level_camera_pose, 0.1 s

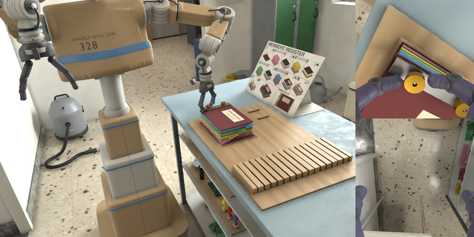R -414 284 811, 0 100 0, 94 0 35, 126, tips 0 -74 146, 0 74 147. L 81 598 1233, 0 100 0, 59 0 81, 31, tips 0 24 130, 0 -23 131. Base. Camera 679, -5 46 89, 99 10 0
R397571453500600500594500535126t500500500i500500500 L520650558500600500559500581031t500500500i500500500 B500500500

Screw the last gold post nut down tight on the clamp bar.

L521650558500600499510501599031
